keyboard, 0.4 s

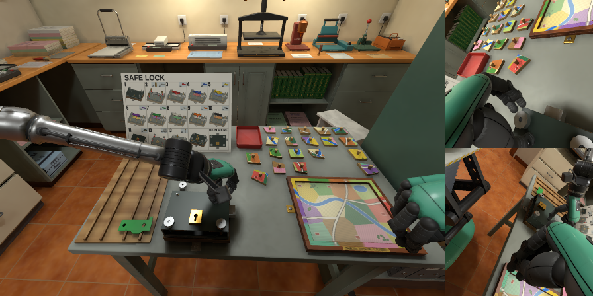R 287 305 123, 0 100 0, -100 0 8, 0, tips 15 58 119, 22 45 123, 5 40 120, -10 42 57, -21 42 52. L -6 431 306, -1 100 0, -69 -1 -72, 37, tips 15 -21 124, 24 -73 125, 6 -73 125, -10 -40 66, -21 -39 60. Base. Head 6 34. Camera 1308, -1 65 76, 100 1 0

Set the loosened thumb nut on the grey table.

L> w1 e24 x1
